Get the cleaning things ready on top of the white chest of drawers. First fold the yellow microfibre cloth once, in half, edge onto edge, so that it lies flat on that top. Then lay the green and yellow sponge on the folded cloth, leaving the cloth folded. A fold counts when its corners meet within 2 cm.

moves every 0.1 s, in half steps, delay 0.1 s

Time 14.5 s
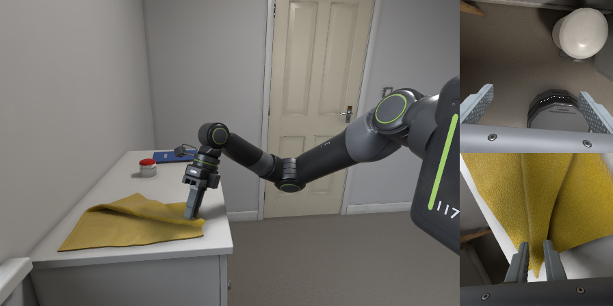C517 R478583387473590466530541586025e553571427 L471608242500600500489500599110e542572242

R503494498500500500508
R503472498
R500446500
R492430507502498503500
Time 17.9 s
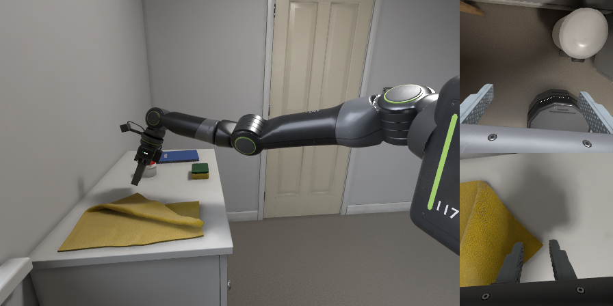C517 R428580431461591487486508599033e519535414 L471608242500600500489500599110e542572242

R504532495
R504524495500502500500
R506514494
R506504494500500500492
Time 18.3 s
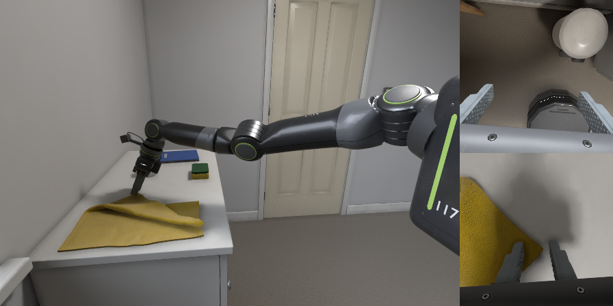C517 R427588431460591490491507599033e519538412 L471608242500600500489500599110e542572242

R508500493
R509498488501500502484
R509498488
R508498489500500500483
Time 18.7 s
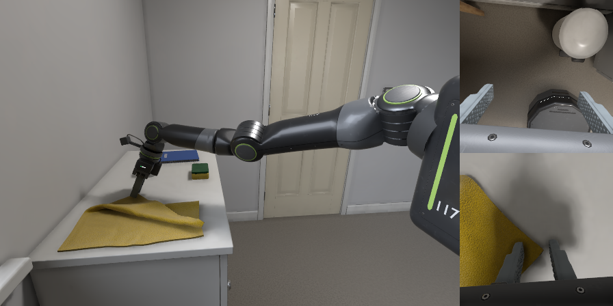C517 R427589430460591490491507599026e520540412 L471608242500600500489500599110e542572242

R508498489
R508498489500500500495
R506498490
hold
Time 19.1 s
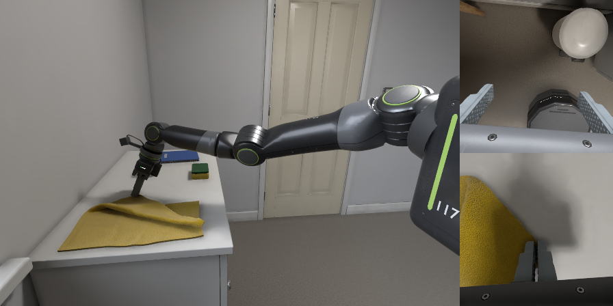C517 R428589428460591490491507599003e521542412 L471608242500600500489500599110e542572242

R506500494
hold
hold
hold
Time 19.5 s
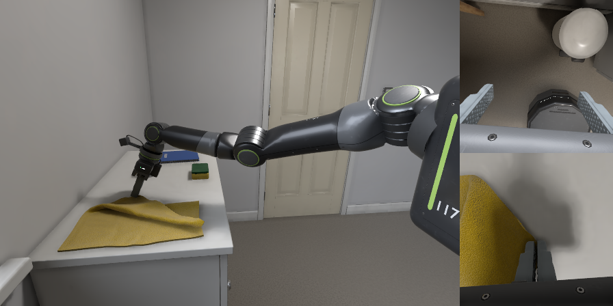C517 R428589427460591490491507599003e521542412 L471608242500600500489500599110e542572242

R505476488498504501500
R501450477496506500500
R496432468494510501500
R494426457495514503500
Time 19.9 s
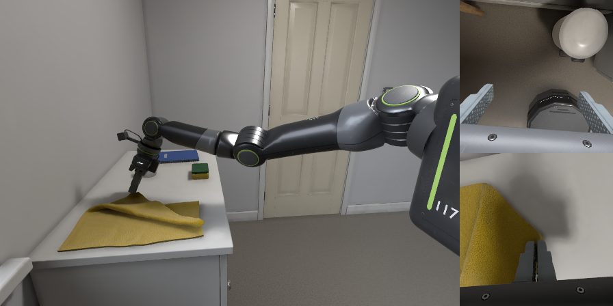C517 R427582424459591489494509599002e521542412 L471608242500600500489500599110e542572242

R493432447492516502500
R489440440489518501500
R486448434490520503500
R485456428489522504500
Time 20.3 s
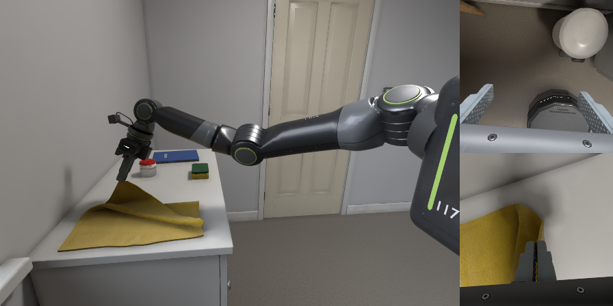C517 R424568413456589489507515599002e518540409 L471608242500600500489500599110e542572242

R485464424488524502500
R484472422488524502500
R485484419487526505500
R484492418487526505500
